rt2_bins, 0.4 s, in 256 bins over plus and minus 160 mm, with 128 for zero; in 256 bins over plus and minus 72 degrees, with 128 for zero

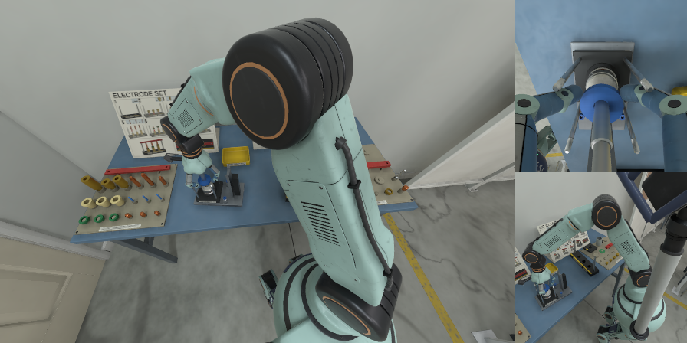R 443 220 979, 0 2 -100, 56 -83 -2, 47, tips 0 -32 146, 28 16 146, -26 16 147. Base. Head -24 54. Camera 39 180 1520, 53 -24 -81, -41 -91 0

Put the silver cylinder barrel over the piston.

0 128 128 128 128 128 128 140 128 123 128 133 130 128 123 131 127 128 128 128 128 128
